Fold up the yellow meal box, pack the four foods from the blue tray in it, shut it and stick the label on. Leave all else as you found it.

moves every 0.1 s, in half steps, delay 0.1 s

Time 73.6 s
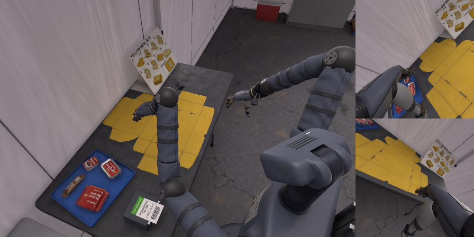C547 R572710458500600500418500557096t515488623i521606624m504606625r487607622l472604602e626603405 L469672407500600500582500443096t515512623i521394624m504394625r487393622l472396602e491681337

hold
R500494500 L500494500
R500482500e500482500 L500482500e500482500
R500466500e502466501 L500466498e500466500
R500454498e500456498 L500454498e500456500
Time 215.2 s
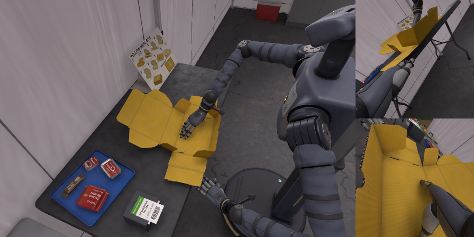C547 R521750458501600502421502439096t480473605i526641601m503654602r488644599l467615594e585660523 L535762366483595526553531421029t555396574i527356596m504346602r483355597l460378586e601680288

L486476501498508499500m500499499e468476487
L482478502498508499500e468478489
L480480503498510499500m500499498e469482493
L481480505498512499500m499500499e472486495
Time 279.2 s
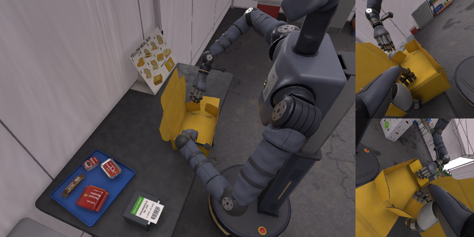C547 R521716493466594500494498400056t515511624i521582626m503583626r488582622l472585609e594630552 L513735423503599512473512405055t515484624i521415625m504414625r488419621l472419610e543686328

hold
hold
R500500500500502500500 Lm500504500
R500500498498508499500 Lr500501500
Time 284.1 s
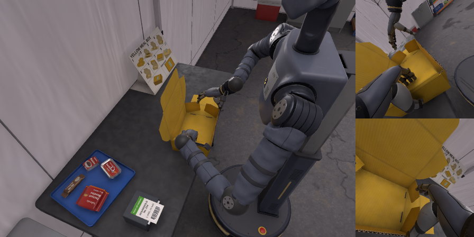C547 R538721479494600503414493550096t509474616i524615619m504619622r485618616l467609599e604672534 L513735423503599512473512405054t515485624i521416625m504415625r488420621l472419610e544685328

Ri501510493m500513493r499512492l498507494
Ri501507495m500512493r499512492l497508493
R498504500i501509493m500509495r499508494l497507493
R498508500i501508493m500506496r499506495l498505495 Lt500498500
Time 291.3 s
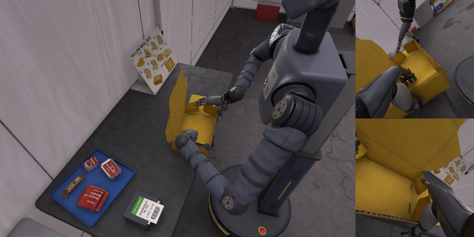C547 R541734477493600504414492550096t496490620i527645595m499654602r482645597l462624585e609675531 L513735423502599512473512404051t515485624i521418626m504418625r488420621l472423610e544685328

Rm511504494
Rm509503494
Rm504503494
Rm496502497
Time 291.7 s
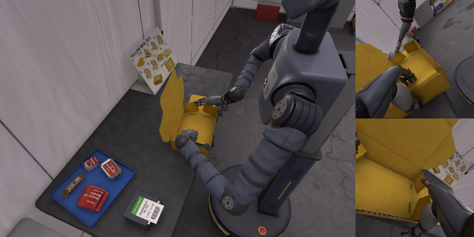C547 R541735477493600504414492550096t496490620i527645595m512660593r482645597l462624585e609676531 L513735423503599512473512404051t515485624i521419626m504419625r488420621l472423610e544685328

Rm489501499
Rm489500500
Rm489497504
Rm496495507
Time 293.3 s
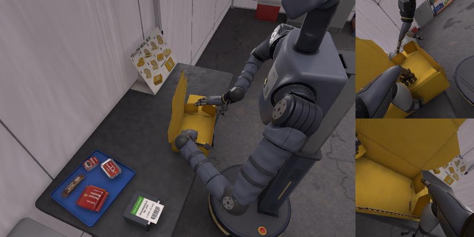C547 R541735477493600504414492550096t493474613i527645595m502650605r482645597l462624585e609675531 L513735423503599512473512404051t515485624i521419626m504419625r488420621l472423610e544685328

Rm501508490
Rm510504496
Rm511498503
Rm506495507
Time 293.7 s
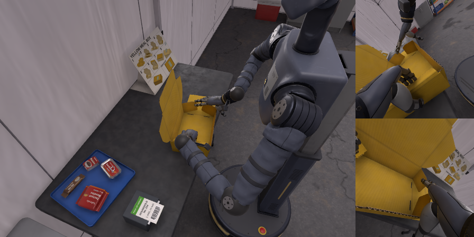C547 R541735477494600503414493550096t493474613i527645595m502660594r482645597l462624585e608675532 L513735423503599512473512404051t515485624i521419626m504419625r488420621l472423610e544685328

Rm501495506
Rm498497503
Rm498498502
R500500502
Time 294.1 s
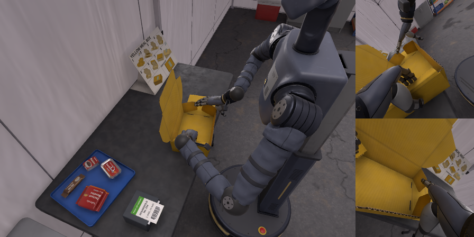C547 R541735477494600503414493550096t493474613i527645595m505653602r482645597l462624585e608675532 L513735423503599512473512404051t515485624i521419626m504419625r488420621l472423610e544685328

hold
hold
R500496500
R502492500
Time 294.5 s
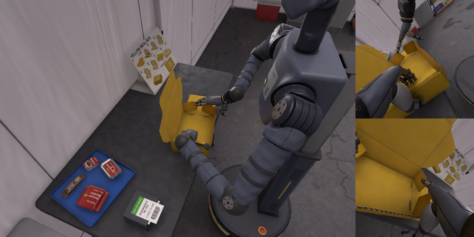C547 R542735478494600503414493550096t493474613i527645595m504653602r482645597l462624585e609675532 L513735423503599512473512404051t515485624i521419626m504419625r488420621l472423610e544685328

R500488500
R500486500
R498486500
R498490500 Lt498493500m501502500
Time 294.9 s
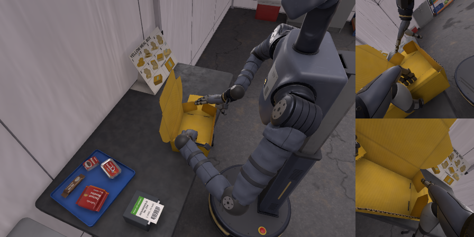C547 R542732478494600503414493550096t493474613i527645595m504653602r482645597l462624585e609675532 L513735423503599512473512404051t515485624i521419626m504419625r488420621l472423610e544685328

R496492501500498498500
R493494504
R490494509500498500500
R486496512500498500500 L500502500t498490498i500506499m500504499r500501500l500501500
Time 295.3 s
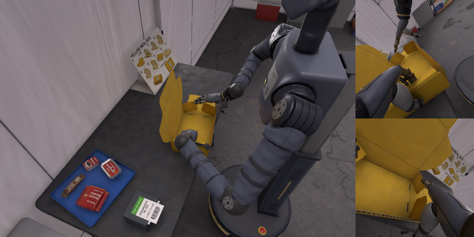C547 R541730478495600503413494549096t493474613i527645595m504653602r482645597l462624585e608674533 L513735422503599512473512404051t515485625i521419626m504419625r488420621l472423610e544685328

R484498512500498498500
R484498512500498498500 Lt498488498i500507499
R486496510 Lt498487498m500505499r500501500
R490498509498498500500
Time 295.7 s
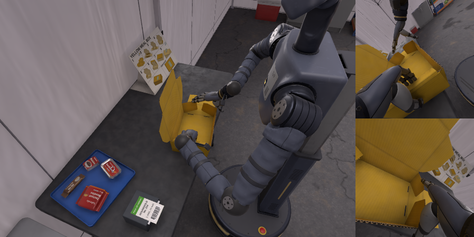C547 R537730481495600503412495548096t493474613i527645595m504653602r482645597l462624585e607672534 L513735422503599512473512404049t515484624i521420625m504420625r488421621l472423610e544685328

Lt499486498i500508500r500502500l500501500
R499500502500500500500
hold
hold
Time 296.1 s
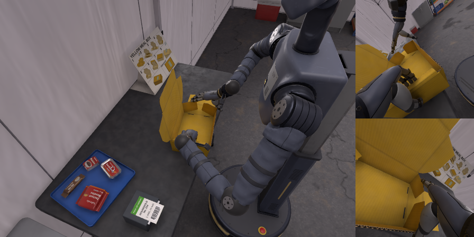C547 R536729482495600502412495547096t493474613i527645595m504653602r482645597l462624585e607671535 L513735422503599512473512404047t514483624i521420626m504420625r488423621l472424610e544685328

R497500495 Lt500490499i500506499m500504500r500501500
R491500490 Lt500497500i500502500m500501500
R493502489 Lt500501500i500499500m500499500r500499500l500499500
R498504490 Lt500502500i500498500m500497500r500497500l500497500
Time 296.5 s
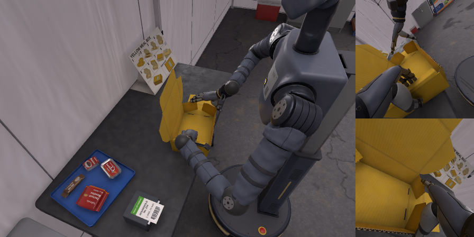C547 R535729480495600502412495547096t493474613i527645595m504653602r482645597l462624585e606672534 L513735422503599512473512404048t514484624i521420626m504420625r488424621l472424610e544685328

R500506494 Li500498500
R501508498
hold
hold
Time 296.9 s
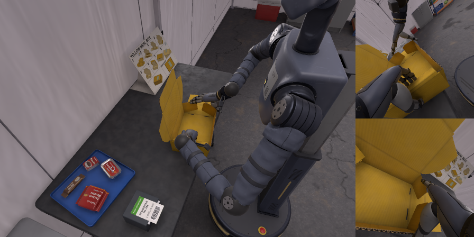C547 R535731479495600502412495547096t493474613i527645595m504653602r482645597l462624585e605674533 L513735422503599512473512405053t514485624i521417626m504418625r488421621l472422610e544685328

hold
R500502500
R500508500 Li500501500
R500512500
R501512498m501500501
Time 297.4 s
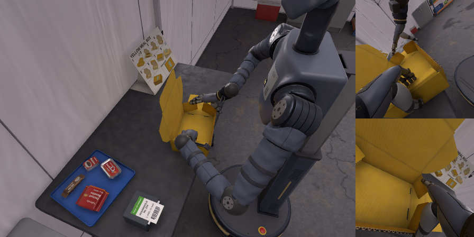C547 R535732479495600502412495547096t493474612i527645595m504654601r482645597l462624585e606674533 L513735422503599512473512405053t514485624i521417626m504417625r488421621l472421610e544685328

R501506496t500501500
R500504492t500502501
R500504485m500499501
R502504483t498503501m500500499
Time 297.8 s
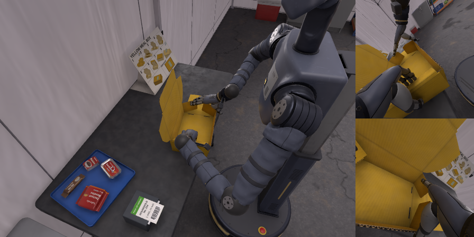C547 R536733478496600502412495547096t491474612i527645595m505654602r482645597l462624585e606675532 L513735423503599512473512405053t514485624i520417625m504417625r488421621l472421610e544685328

R502504485t495502499m500500499
R502506485t495499497r501500501
R504506483r502498503
R504506484t503498500r503497504
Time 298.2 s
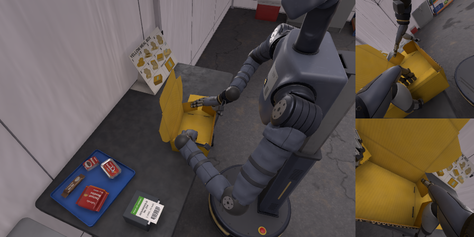C547 R536734474495600502412495547096t486475610i527645595m505653601r483645597l462624585e605678529 L513735423503599512473512405053t514485624i520417625m504417625r488421621l472421610e544685328

R505508488t506499502r500499501
R506510492r499501499
R507510496t504500501 Li501501500
R506510499t502500501r499501499
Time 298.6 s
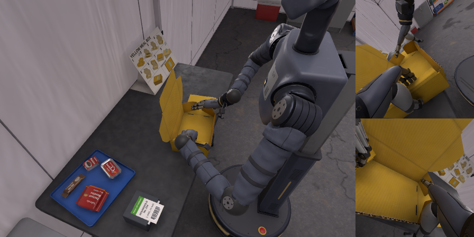C547 R538736472495600502412495547096t492474612i527645595m505653601r483645598l462624585e605680527 L513735422503599512473512405053t514485624i521417625m504417625r488421621l472421610e544685328

R504510499 Li500502500
R502508500
R502506500r500500499
hold
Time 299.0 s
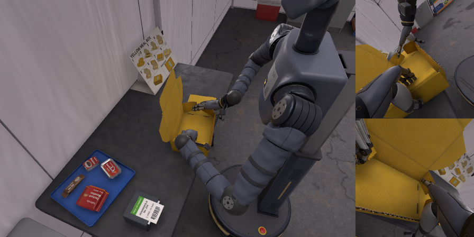C547 R538738472495600502412495547096t493475613i527645595m505653601r482645598l462624585e606680527 L513735423503599512473512405053t514485624i521418625m504417625r488421621l472421610e544685328

hold
hold
R500488498
R500476498r500500501
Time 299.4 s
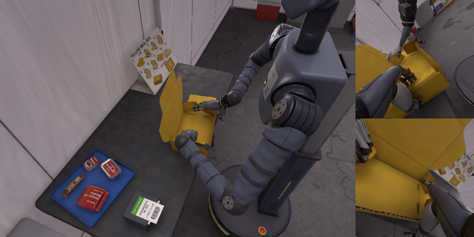C547 R538737472495600502412495547096t493475613i527645595m505653601r482645597l462624585e606680527 L513735423503599512473512405053t514485624i521418625m504417625r488421621l472421610e544685328

R500466500
R502460501
R502456500
R500456500r500500499 Li500502501
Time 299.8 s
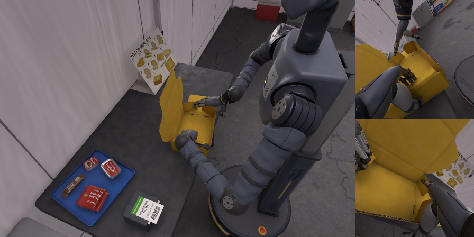C547 R539729472495600502412495547096t493475613i527645595m505653601r482645598l462624585e606679528 L513735423503599512473512405053t514485624i521418625m504417625r488421621l472421610e544685328

R500464500
R502472500r500500499
R502486500 Li500501500m500502500
R500496500
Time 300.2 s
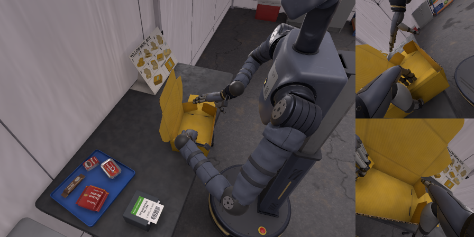C547 R539723472495600502412495547096t493475613i527645595m505653601r482645597l462624585e605678529 L513735423503599512473512405052t514485624i521418626m504418625r488421621l472421610e544685328

Lm500502500
hold
R500500500500498500500t519514510i498490511m499478517r504476519l505492509 Li500501499
R499496502502492500500t522525512i494449530m499441524r505450525l511472522e494490510 Lm500501500
R497494503502486501500e494482518
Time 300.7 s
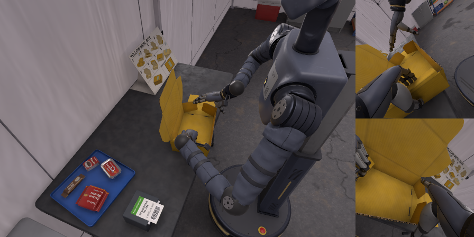C547 R539723472495600502411495546096t503480618i526639602m504642612r484633608l464620590e605678529 L513735423503599512473512405052t514485624i521418626m504419625r488421621l472421610e544685328

R496490507503478503500t507516503i497462515
R494486510505472503500t502509500i499480502m500489500r501486501 Lm500502500
R493486512505468503500t500505500i500486501m500488500r500488500l500494503
R491486513505466503500i500493500m500488500r500489500l500489503
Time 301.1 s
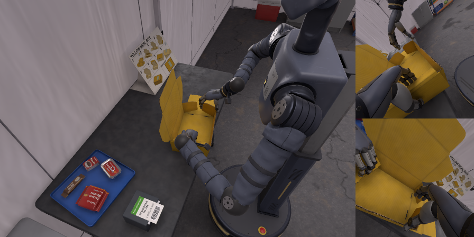C547 R538720473493600505405492529075t515501624i521589625m504594625r487592622l473596607e605672534 L513735423503599512473512405052t514486624i521418625m504419625r488421621l472421610e544685328

R489486513505464503500i500495500m500494500r500496500 Li501500500
R489488513505464503500t500502498i500498500m500496500r500497500
R489490515505464503500t500504499i500499500m500499500 Lm500502499
R489490515505464505500t500506500i500495500m500496500
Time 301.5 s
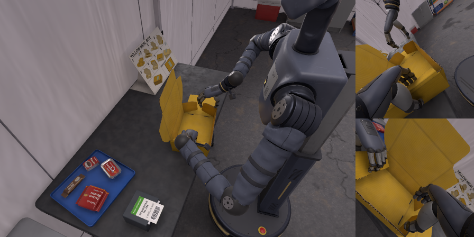C547 R535718476490599506401489502063t515505625i521582625m504584625r487584622l473585609e607663541 L513735423503599512473512405052t514486624i521418625m504419625r488421621l472421610e544685328

R491492515503464505500t500502500i500499500m500499500
R489494515503464503500t500505500i500498500m500498500 Li499500501
R489496515505464503500t500502500i500502500m500501500
R489496515505464503500t500502500i500502500 Lt500499499m500502500
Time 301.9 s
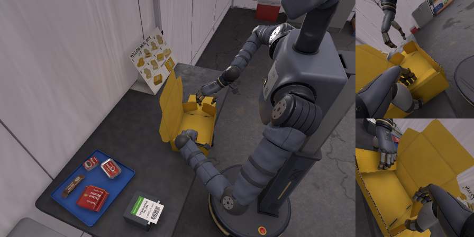C547 R533716480484599507405487471055t515511624i521580625m504582625r487583622l473585609e609650548 L513735423503599512473512405052t514486624i521417626m504419624r488421621l472421610e544685328

R489498515505464503500
R487498516505464505500
R487500516505464503500
R488500517505464503500 Lt500499500
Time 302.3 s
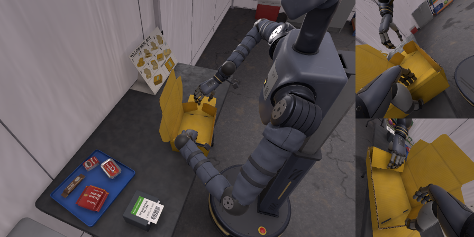C547 R530716484480598506417487445056t515511624i521582625m504583625r487583622l473585609e610643550 L513735423503599512473512405052t514486624i521417626m504420624r488421621l472421610e544685328

R488502517505464503500 Li500501499m500502500
R488504519505464503500
R488504519505464503500e477466508
R488504517505464503500e470464505 Lt500499501m501502500
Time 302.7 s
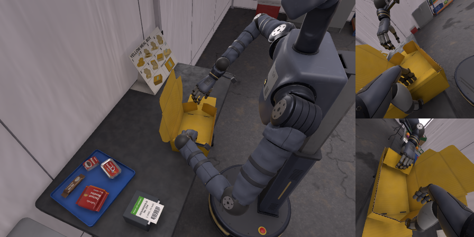C547 R528716487477597504433487427056t515511624i521582625m504583625r487583622l473585609e608638551 L513735423503599512473512405052t514486624i521418625m504420625r488421621l472421610e544685328

R488504517505466503500e466466504
R487506516505470503500e467472502
R485506516505470503500e477490500 Lt500498500m500502500
R487506516505466503500
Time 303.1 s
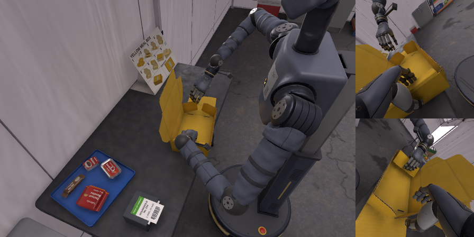C547 R525717491474597502453489412056t515511624i521582625m504583625r487583622l473585609e601631552 L513735422502599512473512405052t514486625i521418625m505420625r488421621l472421610e544685328

R489508513505464503500
R486508512505464505500 Lt500497500i500501500
R486514510505464505500
R485522508505466503500
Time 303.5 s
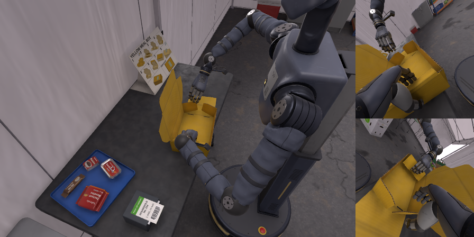C547 R522719494471596498478492403056t515511624i521582625m504583625r487583622l473585609e598633552 L513735422502599512473512405052t514486624i521419625m505420625r488421621l472421610e544685328

R483538504505470503500
R479554499505474503500 Lm499501500
R483558496504478501500 Lt500497499
R486548495502484501500
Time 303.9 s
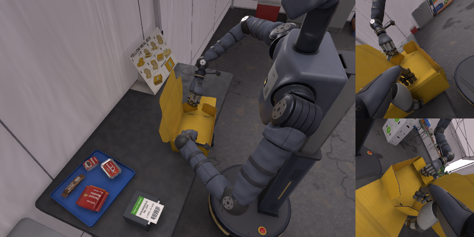C547 R517730494470595495502495400056t515511624i521582625m504583625r487583622l473585609e588642548 L513735422503599512473512405051t514486624i521419625m504420625r488421621l472421610e544685328

R491532498502490501500e476516487 Lm500501500
hold
R498502500 Lt500497500
hold
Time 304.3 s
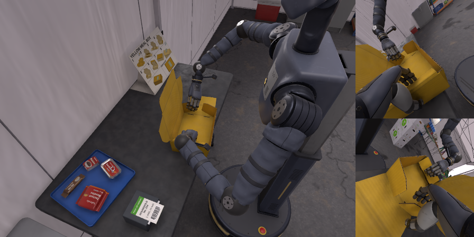C547 R516734494470595494507496400056t515511624i521582625m504583625r487583622l473585609e585644546 L513736422503599512473512405051t514486624i521419625m504420625r488421621l472421610e544685328

hold
Rt500505500i500495500m500495500r500495500l500496500 Lt500496500
hold
Rt500505500i500495500m500495500r500495500l500496500
Rt500504500i500495500m500495500r500495500l500497500 Lm501501500
Rt500504500i500495500m500495500r500495500l500496500
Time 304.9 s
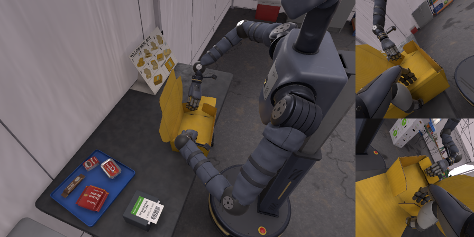C547 R516734494470595494506496400046t515516624i521577625m504578625r487578622l473581609e585644546 L513735422503599512473512405051t514485624i521419625m504420625r488421621l472421610e544685328

Rt500504500i500495500m500495500r500494500
Rt500504500i500495500m500495500r500494500l500496500 Li500501501
Rt500504500i500495500m500495500r500494500l500496500
Rt500504500i500495500m500495500r500494500l500496500
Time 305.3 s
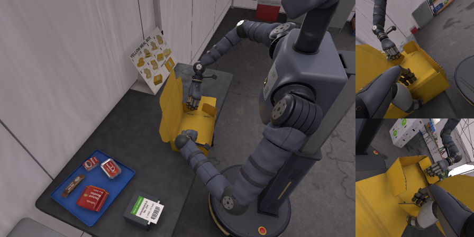C547 R516734494470595494506496400037t515520625i521571625m504572625r487571622l473577609e585644546 L513735422503599512473512405051t514485624i521419625m505420625r488421621l472421610e544685328

Rt500504500i500495500m500495500r500494500l500496500 Lt501497500m500501499
Rt500505500i500495500m500495500r500494500l500496500
Rt500505500i500495500m500495500r500494500l500496500
Rt500505500i500495500m500495500r500494500l500495500
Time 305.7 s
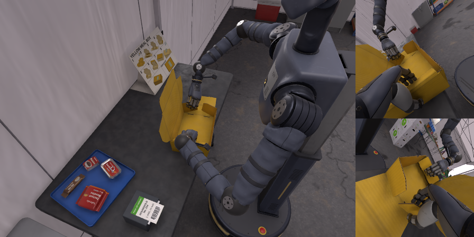C547 R516734494470595494506496400026t515525625i521565625m504566625r487564622l473572609e585644546 L513735422503599512473512405051t514485624i521419626m505420624r488421621l472421610e544685328

Rt499505500i500495500m500495500r500494500l500495500 Li500501499m499500500
Rt499505500i500495500m500495500r500494500l500495500
Rt500505500i500495500m500495500r500494500l500494500
Rt500505500i500495500m500494500r500494499l500495500
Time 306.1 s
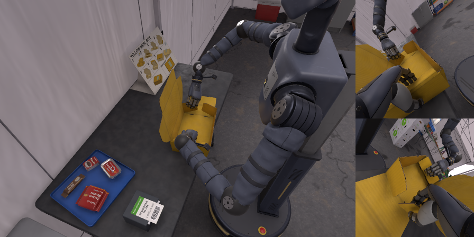C547 R516734494470595494506496400014t515531625i521559625m504560626r487557622l473566610e585644546 L513736422503599512473512405051t514485624i521419625m504420624r488421621l472421610e544685328

Rt500505500i500494500m500494500l500494500 Lt500497499
Ri500494500m500494500r500499499l500494500
Rt501507498i500497499m500499499r501498499l500491500 Li500502500m500500501
Rt502518492i499492495m500497497r501497499 Lt500498500
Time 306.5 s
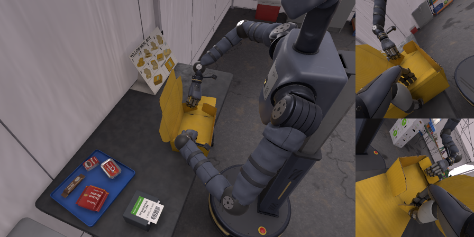C547 R516734494470595494507496400003t515535625i521553626m504553626r487553622l473558610e585644546 L513736422503599512473512405051t514485624i521418625m504420624r488421621l472421610e544685328

Rt503529487i499488493m501494496r501495498
Rt503528486i499486492m501493495l501497499
Rt503527487i499484493m501492496r501494497l501497499 Lm501502500
Rm500491496
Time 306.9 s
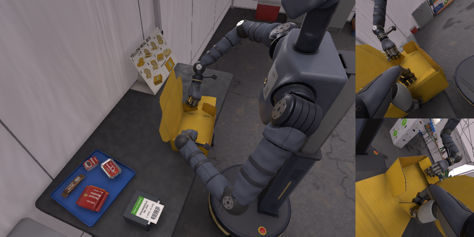C547 R516734494470595494507496400000t516540623i521552624m504553625r487553622l472553610e585644546 L513735423503599512473512405050t514484624i521418625m504419625r488421621l472421610e544685329

Rr501495498 Lt500500501
Rm500492496 Lt500501500i500503500
R500500500
R502500500500504502500 Lt500501500i500503501m500503499
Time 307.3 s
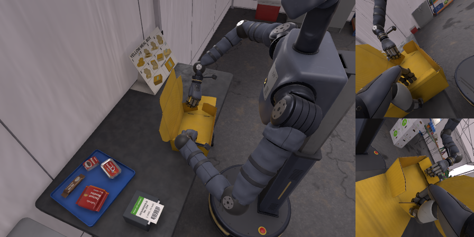C547 R516734494470595494507496400000t516539623i522551625m504552625r488552621l472552609e585644546 L513735423503599512473512405050t514484624i521418625m504419625r488421621l472421610e544685329

R505502497501508506500 Lt500501500
R507504494502512508500
R508506492502512508500
R508506490502512510500t502527487l502497499
